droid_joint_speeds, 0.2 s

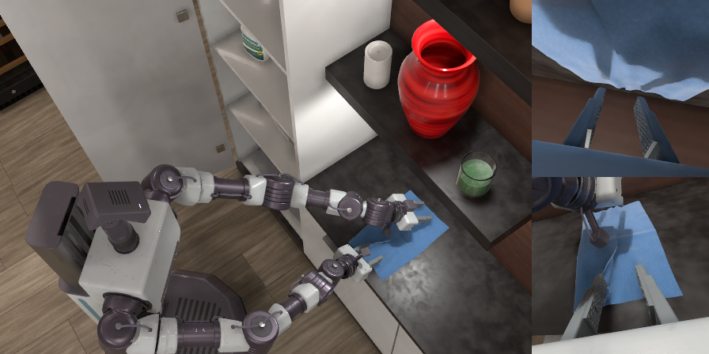R joints 73 -9 -102 51 -16 -12 -91, 673 253 32, 53 64 -56, 77 -63 0, 46. L joints 55 22 -37 41 -3 -47 -124, 816 417 29, 68 41 -61, -52 85 0, 45. Torso joints 509. Camera 685 -598 2037, -17 46 -87, 98 19 -9

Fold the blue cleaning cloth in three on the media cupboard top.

[0.06, 0.02, 0.05, 0.09, -0.07, -0.08, 0.07, 0.56, 0.02, 0.05, 0.01, 0.08, -0.11, 0.04, -0.04, 0.71, 0.000]
